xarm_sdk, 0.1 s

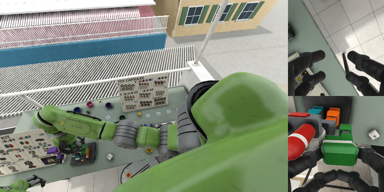R 370 218 232, -23 18 -96, -28 -95 -11, 34, tips 18 -23 145, 18 28 147, -18 6 140, -18 -4 140. L 323 466 143, 0 1 -100, -62 78 1, 32, tips 18 24 147, 18 -24 147, -18 -24 146, -18 24 147. Base. Camera 90 -39 849, 48 -32 -82, -55 -84 0
right.set_servo_cartesian([369.9, 218.4, 232.5, -173.3, 15.9, -14.6])
right.set_gripper_position(232)
right.move_thumb(18.0, -22.6, 144.6)
right.move_index(18.4, 27.8, 146.8)
right.move_middle(-18.4, 5.8, 140.4)
right.move_ring(-18.4, -4.4, 140.2)
left.set_servo_cartesian([322.6, 466.1, 143.5, 179.6, 0.4, -141.5])
left.set_gripper_position(219)
left.move_thumb(18.4, 24.2, 146.9)
left.move_index(18.4, -24.3, 146.9)
left.move_middle(-18.4, -24.1, 146.4)
left.move_ring(-18.4, 24.1, 146.7)
base.move(0.0, 0.0, 0.0)

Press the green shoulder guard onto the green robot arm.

right.set_servo_cartesian([369.3, 217.1, 229.7, -174.2, 16.7, -14.8])
right.set_gripper_position(139)
right.move_thumb(17.0, -22.6, 144.6)
right.move_index(18.4, 26.8, 146.8)
right.move_middle(-18.4, 4.8, 140.4)
right.move_ring(-18.4, -3.4, 140.2)
left.set_servo_cartesian([323.8, 466.6, 142.9, 179.6, 0.4, -141.5])
left.set_gripper_position(214)
left.move_thumb(18.4, 23.4, 146.1)
left.move_index(18.4, -24.2, 147.0)
left.move_middle(-18.4, -24.2, 146.3)
left.move_ring(-18.4, 23.4, 146.9)
base.move(0.1, 0.1, 0.0)
